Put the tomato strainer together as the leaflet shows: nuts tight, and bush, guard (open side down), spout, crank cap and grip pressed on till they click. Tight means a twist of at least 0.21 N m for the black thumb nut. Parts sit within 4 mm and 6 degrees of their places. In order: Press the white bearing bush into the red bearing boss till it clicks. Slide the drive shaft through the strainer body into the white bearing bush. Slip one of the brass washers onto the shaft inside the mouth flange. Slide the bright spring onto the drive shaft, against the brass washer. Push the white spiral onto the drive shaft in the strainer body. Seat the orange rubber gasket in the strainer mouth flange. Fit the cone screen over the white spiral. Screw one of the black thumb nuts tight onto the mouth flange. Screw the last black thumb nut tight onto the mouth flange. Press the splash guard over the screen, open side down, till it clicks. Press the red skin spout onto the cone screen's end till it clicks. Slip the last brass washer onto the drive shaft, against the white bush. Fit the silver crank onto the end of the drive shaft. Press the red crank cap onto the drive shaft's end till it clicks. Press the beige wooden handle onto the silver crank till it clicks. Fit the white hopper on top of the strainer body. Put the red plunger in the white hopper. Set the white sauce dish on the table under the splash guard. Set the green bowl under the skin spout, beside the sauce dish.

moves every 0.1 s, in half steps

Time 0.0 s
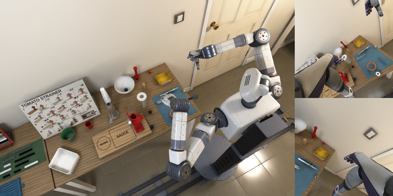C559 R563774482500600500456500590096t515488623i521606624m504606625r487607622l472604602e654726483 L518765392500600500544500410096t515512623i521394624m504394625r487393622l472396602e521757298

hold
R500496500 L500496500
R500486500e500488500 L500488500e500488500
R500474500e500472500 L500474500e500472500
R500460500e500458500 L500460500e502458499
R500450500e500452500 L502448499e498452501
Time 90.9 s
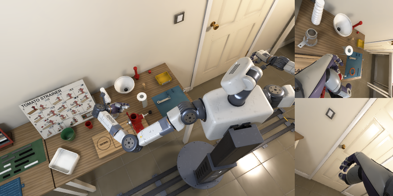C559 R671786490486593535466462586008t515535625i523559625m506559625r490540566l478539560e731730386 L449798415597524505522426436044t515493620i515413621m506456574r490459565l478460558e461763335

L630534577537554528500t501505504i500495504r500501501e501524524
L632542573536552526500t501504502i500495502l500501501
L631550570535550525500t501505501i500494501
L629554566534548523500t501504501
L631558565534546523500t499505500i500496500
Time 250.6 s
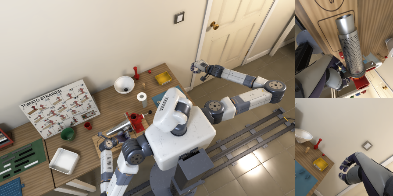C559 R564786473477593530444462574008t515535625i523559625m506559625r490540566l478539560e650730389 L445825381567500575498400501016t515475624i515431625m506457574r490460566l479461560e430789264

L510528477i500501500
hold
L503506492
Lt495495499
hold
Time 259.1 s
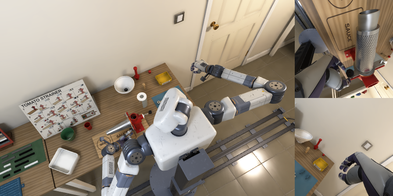C559 R564786473477593530444462573008t515535625i523559625m506559625r490540566l478539560e650731389 L449824373566500575499400501017t515476624i515431625m506457574r490460566l479461560e432784257

L495484512t498500499
L484508526497500499500t500503500i499496500
L487512523479500490500t501503500
L494504510460500480500
L498496501448500473500
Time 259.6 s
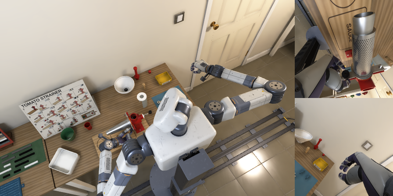C559 R564786473477593530444462573008t515535625i523559625m506559625r490540566l478539560e650731389 L447824376566507575490402518022t515479624i515427626m506457574r490460566l479461560e425785262

L499496498448500473500t500495500i500506500
L500498500464500483500
Lt500495500i500506500
L500500500t500499500i500506500
L499500498500500500500t501501500i501506500
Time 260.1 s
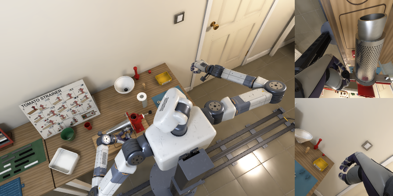C559 R564786473477593530444462573008t515535625i523559625m506559625r490540566l478539560e650731389 L447824376567515572480409538015t514475624i515435626m506457574r490460566l479461560e417784269

Li501507500
Li500507500
Lt500494499i500507498
Lt502482496i503517493m500500497r500500498l500499498
L501498502t503471491i505527487r500500497l501500497
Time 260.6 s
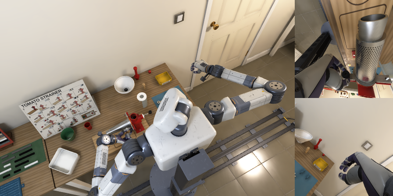C559 R564786473477593530444462573008t515535625i523559625m506559625r490540566l478539560e650731389 L447824376567515572480409538012t515475624i516439626m506457573r490460565l479461559e417784269

Lt503469489i506529486m500500497r500500497l501500497
Lt503469489i505530486m500500497r500500497l501500497
Li505530485m500500497r500500497
Li506530486m500500497r500500497l500500498
Lm500500497r500500497l500500498
hold
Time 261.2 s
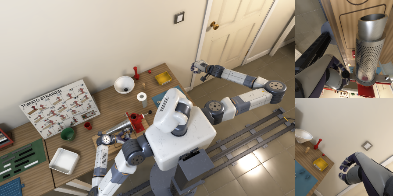C559 R564786473477593530444462573008t515535625i523559625m506559625r490540566l478539560e650731389 L447824376567515572480409538011t515473624i515439625m506456567r490460559l479461554e417784269

L500500500506500503500m500500497r500499497l500499498
L501502502518500509500
L501502502528500515500m500500497l500499498
L500502500532500517500
L501502502533500517500m500499498r500499499l500499499
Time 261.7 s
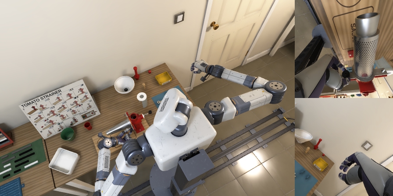C559 R564786473477593530444462573008t515535625i523559625m506559625r490540566l478539560e650731389 L447824376566508574490403521011t517474624i515439625m506456564r490459557l478460551e422784265

L499502503532500515500
L499502503532498515500
L499502503533498517500t500470489r499498499l500499500
L499502503533498517500
L499502503532500517500
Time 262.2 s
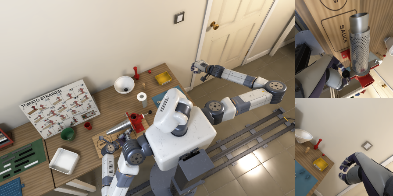C559 R564786473477593530444462573008t515535625i523559625m506559625r490540566l478539560e650731389 L447825376566497575502400493011t518474624i515439626m506455563r490457556l478458551e432786259

L499502503532500517500
L499502503533500517500
L499502503530498514500t498469488
L499500503521498510500
L499500503514500506500
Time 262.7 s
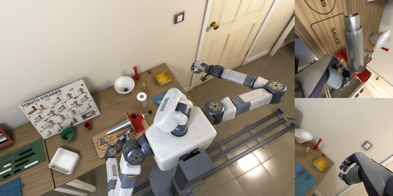C559 R564786473477593530444462573008t515535625i523559625m506559625r490540566l478539560e650731389 L447825376567488574514405472011t519474624i515439626m506455563r490457556l478458551e442789256

L499500503512500505500
L499500503512500505500t496469488
L499500503512500505500
L499500503511500503500
hold
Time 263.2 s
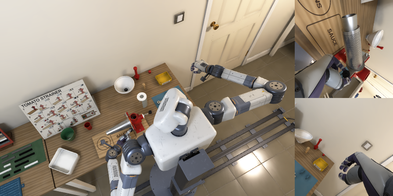C559 R564786473477593530444462573008t515535625i523559625m506559625r490540566l478539560e650731389 L447825376567485572517408465012t519474624i515439625m506455563r490457556l478458551e446790256

hold
L499498503503500501500t495469488
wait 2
Lt497477492i505524490
Lt498492498i502508498
L500498500t500501500i500499500
Lt500503500i500497500
Lt500505500i500495500
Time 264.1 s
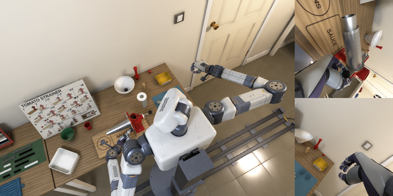C559 R564786473477593530444462573008t515535625i523559625m506559625r490540566l478539560e650731389 L447825376567484572518409464016t519476625i515436626m506455563r490457556l478458551e446791256

Lt497504500i500494500m500501505r500502504l501502503
Lt497499500i500494499m500501504r500501503l500501503
Lt497497500i500498500m500501508r500502507l500501504
L501500502t498497500r500500504
L497494513m500500506r500500504l501502504
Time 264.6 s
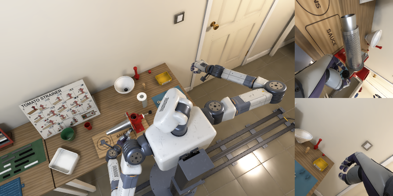C559 R564786473477593530444462573008t515535625i523559625m506559625r490540566l478539560e650731389 L447825377567484572518409463018t516476625i515430626m506457571r490459562l478460556e447791256

L493490522t499499500m500500502r500500502
L493502517m500500502r500500502l501501503
L497522504r500500502
L510528479
L520520460t499497499r500501501
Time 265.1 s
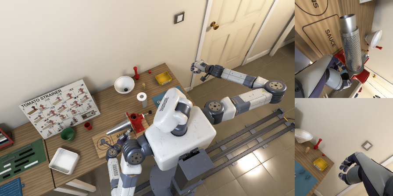C559 R564786473477593530444462573008t515535625i523559625m506559625r490540566l478539560e650731389 L446827378567484572518409463023t519482625i515431626m506457574r490459565l479461559e446792258

L523500457t496493499
L514478470t494490498
L497462504t499497500
L486464530
L478482545t501501500
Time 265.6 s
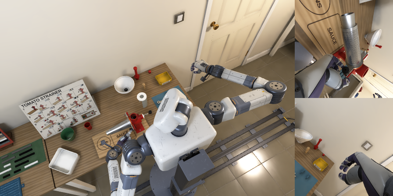C559 R564786473477593530444462573008t515535625i523559625m506559625r490540566l478539560e650731389 L447822376567485572518408464019t514474624i514424626m506457574r490460566l479461559e447789254

L478500545i501506499
L490526523t500501500i501508499
L503540496i500502499
L515534472
L522518455i500498500
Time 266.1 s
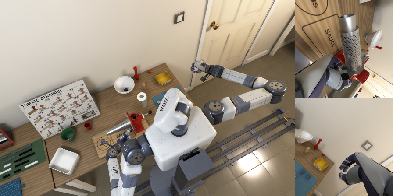C559 R564786473477593530444462573008t515535625i523559625m506559625r490540566l478539560e650731389 L447827378567484572518409463022t520482625i515432625m506457574r490460566l479461559e446792258

L522496455t494494499
L516480469t493494499i500497501
L497480504t499500499i500497500
L486496525494500497500t501503500i500496500
L484502526471502483500t501503500e438498523
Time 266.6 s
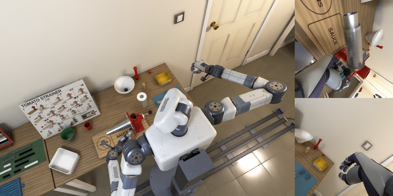C559 R564786473477593530444462573008t515535625i523559625m506559625r490540566l478539560e650731389 L447825376567485573516407466020t515478624i515428625m506457574r490460566l479461559e446789255

L492500511441502469500e404476523
L497494499421502460500
L501492497406500454500t500501500
L499492498409500455500t500495500i499504500
L497496499440500470500
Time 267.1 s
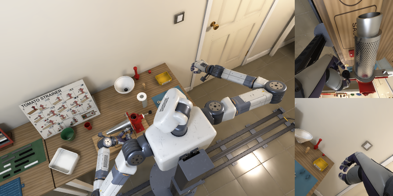C559 R564786473477593530444462574008t515535625i523559625m506559625r490540566l478539560e650730389 L447824376567513573483407532019t515477624i515429625m506457574r490460566l479461559e420783266

Lt500495500i500505500
L502500499494502497500t500501500i500505500
Li500505500
L502500499500500500500i500505500
Li500505500
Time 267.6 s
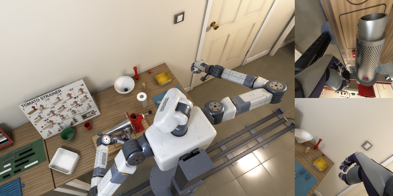C559 R564786473477593530444462573008t515535625i523559625m506559625r490540566l478539560e650730389 L447824376567515572481409537016t515478625i515436626m506457574r490460566l479461559e416782269

Li500505500
Li501506500
Lt501491499i501508498
Lt502479495i503518493m500500498r500500497l500499498
Lt503469490i505528487m500500497l501500497
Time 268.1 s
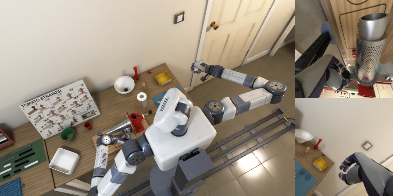C559 R564786473477593530444462573008t515535625i523559625m506559625r490540566l478539560e650730389 L447824376567515572480409537013t515476624i515439625m506457573r490460564l479460558e416782269

Lt503468489i506529486m500500497r500500497l501500497
Lt503468488i506530485m500500497r500500497l501500498
L498500501t502468488m500500497l500500498
Lm500500497r500500497l500500498
Lm500500497l500500498
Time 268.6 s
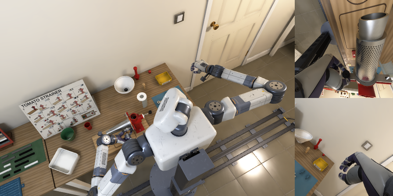C559 R564786473477593530444462573008t515535625i523559625m506559625r490540566l478539560e650730389 L447824376567515572480409537012t516475624i515439625m507457568r490460560l479461554e416782269

Lm500500497r500499497l500499498
L498500501509500504500
L500502500521500510500m500500497r500499498l500499498
L500504500531500516500
L500504500533500517500
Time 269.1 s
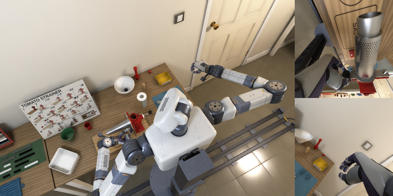C559 R564786473477593530444462573008t515535625i523559625m506559625r490540566l478539560e650730389 L447824376567510574487404524012t518475625i515439625m507456564r490459557l478459552e419783266

L499504503533500517500t500468488m500499498r500499499l500499499
L497504504533498517500
L496504505533498517500
L497502506533498517500t498468488i506530486r499499499
L495502507533498517500
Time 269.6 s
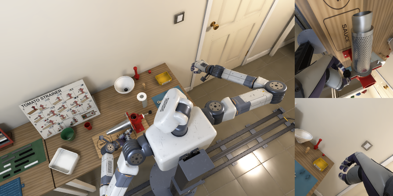C559 R564786473477593530444462573008t515535625i523559625m506559625r490540566l478539560e650730389 L447825375566498575500400498012t518474624i516440625m507455562r490458556l478458551e429784259

L496502509533498517500
L496502509535498516500
L495500507535498516500
L497500504528500515500
L497500504521500510500t497469488r500499500
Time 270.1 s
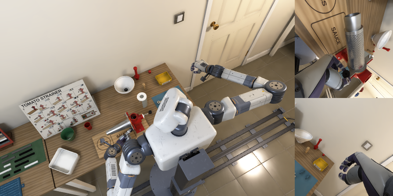C559 R564786473477593530444462573008t515535625i523559625m506559625r490540566l478539560e650730389 L447825376567488573513405473011t519474624i515439625m507455562r489458556l478458551e440788256

L496500502514500506500
L496500502512498505500
L498500501512498505500
L498500501512500505500
L498498501511500503500t495469488i506531485
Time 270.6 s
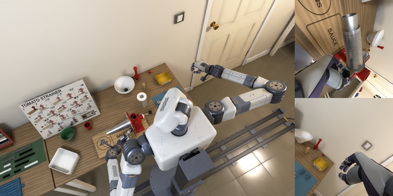C559 R564786473477593530444462573008t515535625i523559625m506559625r490540566l478539560e650730389 L447825376568485572517408465011t519474624i516440625m507455562r490457556l478458551e445790256

hold
L498498501
L498498501503500501500t493469488
hold
Lt496480494i504521492
Lt499495499i501505499
Lt500501500i500499500
Lt499503500i499497500
Lt499505500i500493500m500500501r500501501l500500501
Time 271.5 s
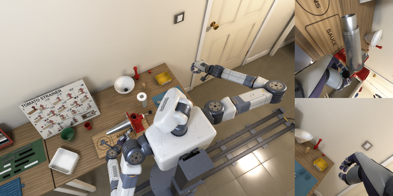C559 R564786473477593530444462573008t515535625i523559625m506559625r490540566l478539560e650730389 L447825376567484572518409463015t519476625i515437626m507455562r490457556l478458551e446790256

Lt497503499i500493499m500501505r500502503l500502504
Lt497499500i500495500m500503506r500501503l500501503
Lt497497500i500499500m500501508r500501506l501502505
L499498503m500500506l501500503
L497490511t499498500m499499505r500500504l500500503
